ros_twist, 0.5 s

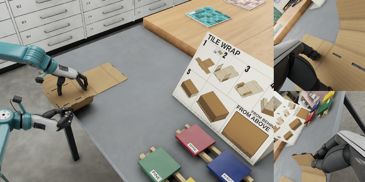R 478 -142 55, 95 26 -14, 21 -93 -30, 0, tips 16 40 124, 21 53 126, 5 52 124. L 559 -1 16, 3 -2 -100, -95 32 -3, 94, tips 15 8 123, 21 -100 126, 4 -102 125. Base. Camera 274 -834 775, 45 58 -68, 79 -61 0

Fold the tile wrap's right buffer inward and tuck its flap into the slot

right_twist: {linear: {x: -0.001, y: 0.071, z: 0.028}, angular: {x: -1.73, y: 0.00, z: 0.00}}
right_gripper: {position: 0.000}
right_thumb: {thumb_x: 0.000, thumb_y: 0.000, thumb_z: 0.000}
right_index: {index_x: 0.000, index_y: 0.000, index_z: 0.000}
right_middle: {middle_x: 0.000, middle_y: 0.000, middle_z: 0.000}
left_twist: {linear: {x: 0.000, y: 0.000, z: 0.000}, angular: {x: 0.00, y: 0.00, z: 0.00}}
left_gripper: {position: 0.080}
left_thumb: {thumb_x: 0.000, thumb_y: 0.000, thumb_z: 0.000}
left_index: {index_x: 0.000, index_y: 0.000, index_z: 0.000}
left_middle: {middle_x: 0.000, middle_y: 0.000, middle_z: 0.000}
cmd_vel: {linear: {x: 0.000, y: 0.000}, angular: {z: 0.000}}
